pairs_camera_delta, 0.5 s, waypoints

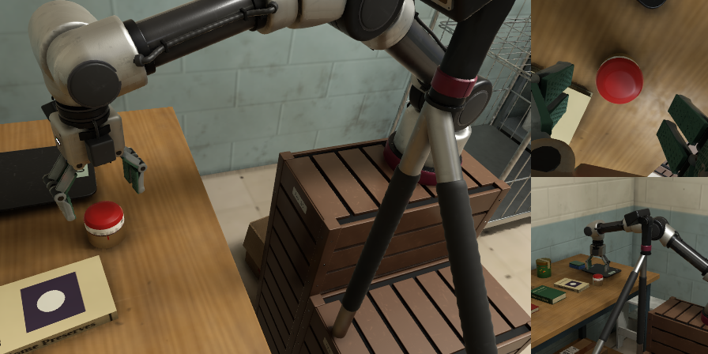R -259 26 648, -11 75 65, 77 -35 54, 97. Camera 572, 11 -75 -65

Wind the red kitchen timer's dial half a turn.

position x=+30 y=-20 z=-38 rotation rx=+0.0 ry=+0.1 rz=-0.1 grip=+12
